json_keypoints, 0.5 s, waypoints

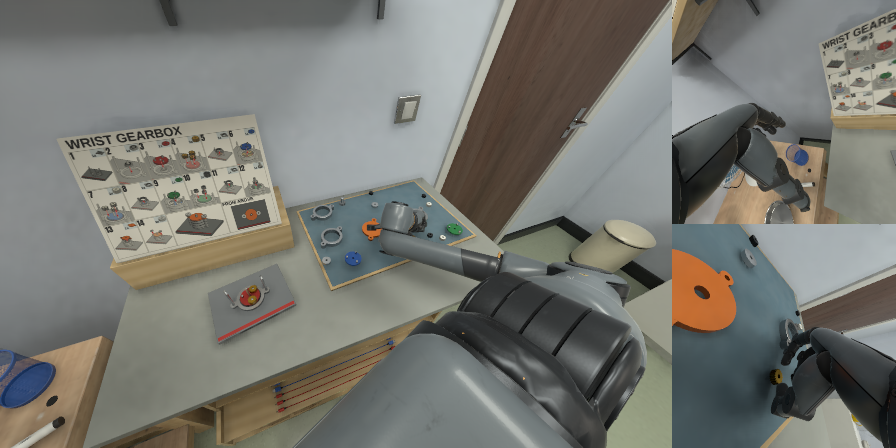R 357 -579 23, -33 -29 -90, 49 -87 10, 15, tips 17 25 108, 26 68 109, 6 44 75, -13 40 67. L 480 218 432, 0 0 -100, -92 -40 0, 96, tips 17 13 122, 29 -106 123, 6 -107 125, -18 -107 121. Base. Head -38 45. Camera 114 -51 601, 55 -44 -71, -62 -78 0
{"right": {"points": [396.3, -544.5, 131.2, 348.4, -563.6, 21.4, 365.4, -593.8, 24.8], "thumb": [17.0, 24.8, 107.9], "index": [25.9, 68.2, 109.2], "middle": [5.6, 44.2, 75.0], "ring": [-13.1, 40.4, 66.7]}, "left": {"points": [480.2, 217.7, 552.0, 426.6, 194.7, 432.1, 533.1, 240.6, 431.8], "thumb": [16.9, 12.6, 122.0], "index": [29.1, -106.0, 123.5], "middle": [5.6, -106.9, 124.6], "ring": [-18.0, -107.0, 121.0]}, "base": [0.0, 0.0, 0.000], "head": [-0.671, 0.786]}

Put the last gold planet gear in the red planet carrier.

{"right": {"points": [396.9, -544.1, 120.9, 349.4, -565.5, 11.7, 364.2, -592.2, 14.8], "thumb": [17.0, 28.7, 107.9], "index": [25.4, 64.3, 109.2], "middle": [5.6, 44.2, 75.1], "ring": [-13.2, 40.6, 66.4]}, "left": {"points": [480.0, 218.1, 551.9, 426.2, 195.9, 432.0, 533.5, 239.9, 431.8]}, "base": [0.3, 0.0, -0.001]}
